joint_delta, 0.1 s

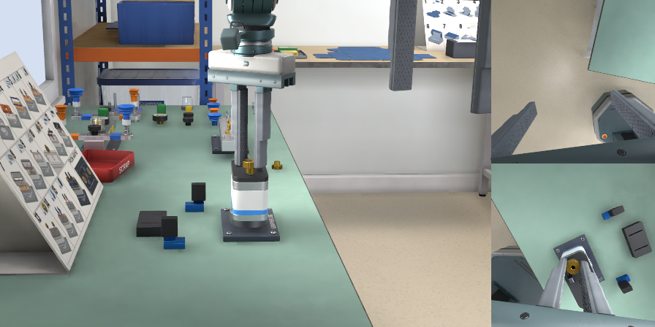R joints 91 18 -96 88 -88 85 -147, 638 -37 130, 0 0 -100, 60 -80 0, 23. L joints 89 52 -64 90 89 -115 37, 622 403 308, 0 0 -100, 0 -100 0, 128. Torso joints 679. Base. Camera 1125 1062 439, -39 -89 -26, -92 40 1

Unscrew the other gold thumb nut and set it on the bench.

R503497496499499500421495 L499501500501499501500500 T501 B500500500
